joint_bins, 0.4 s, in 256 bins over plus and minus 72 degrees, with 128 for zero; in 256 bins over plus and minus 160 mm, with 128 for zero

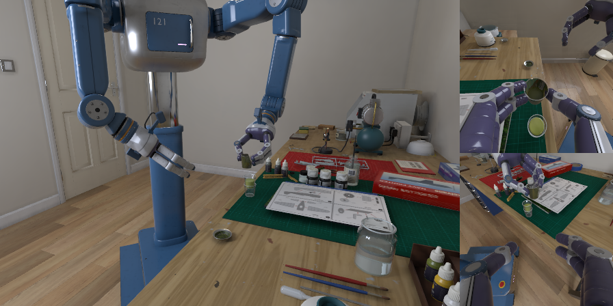R joints 100 1 85 78 -54 -74, 519 -49 878, -1 79 -61, 100 1 0, 61, tips 0 -39 145, 12 39 146, -12 39 147. L joints 100 15 109 120 -57 -101, 509 141 874, 52 -64 -57, -77 -63 1, 26, tips 0 22 145, 12 -23 146, -12 -20 145. Torso joints 844. Camera 1170 -185 1086, -89 37 -26, 38 93 0

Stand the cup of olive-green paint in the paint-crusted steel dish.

134 148 133 117 131 130 129 128 127 128 128 128 128 128 129 128 124 107 109 141 132 145 24 128 128 128 128 128 128 128 128 128 128
